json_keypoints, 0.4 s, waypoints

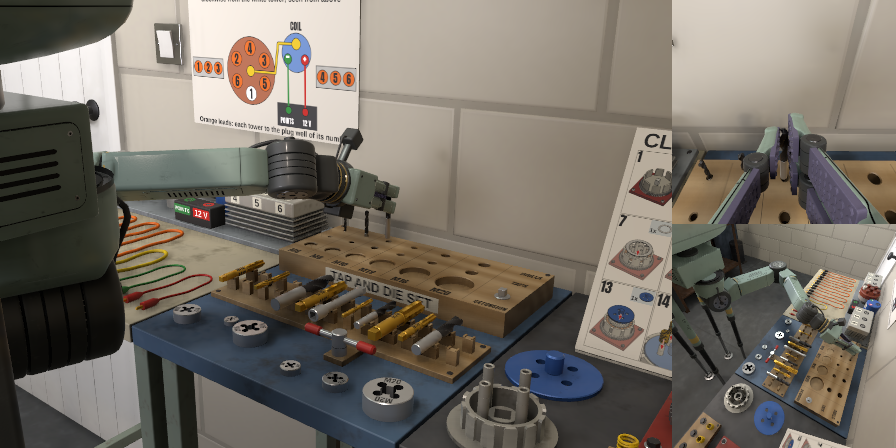R 872 98 115, 93 1 -36, 1 -100 0, 7. Base. Camera -40 -521 416, 75 59 -30, 62 -78 1
{"arm": {"points": [759.9, 96.9, 158.0, 871.9, 111.7, 115.4, 872.2, 84.5, 115.3]}, "base": [0.0, 0.0, 0.000]}

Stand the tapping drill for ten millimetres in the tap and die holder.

{"arm": {"points": [759.6, 96.6, 149.5, 871.6, 107.9, 106.7, 871.8, 87.8, 106.7]}, "base": [-0.4, 0.2, 0.001]}
